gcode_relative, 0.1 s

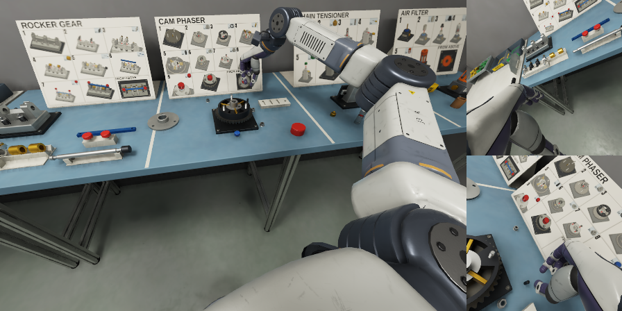R 672 -435 92, 1 2 -100, 97 26 1, 6, tips 15 31 124, 16 61 125, 6 44 74, -10 40 66, -21 39 59. L 399 400 164, 0 0 -100, -100 0 0, 96, tips 15 12 123, 21 -106 124, 4 -106 125, -13 -107 122, -28 -104 102. Base. Head -31 46. Camera 119 -41 384, 60 -35 -72, -51 -86 0

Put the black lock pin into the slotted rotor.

T1 G91 G1 X-0.1 Y-0.8 Z-5.8 A-0.2 B0.1 C-3.5 S7.5
